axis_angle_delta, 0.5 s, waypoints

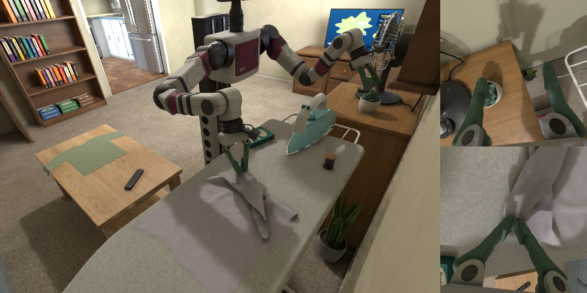R 427 -476 900, 31 -13 -94, -38 -93 0, 1. L 605 194 991, 61 -11 -78, -11 -99 5, 100. Camera 765 -923 1367, -56 60 -57, 76 65 -6

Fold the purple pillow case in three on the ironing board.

right position: 0.0 -0.5 3.0; gripper: 0.0
left position: 0.0 0.0 0.0
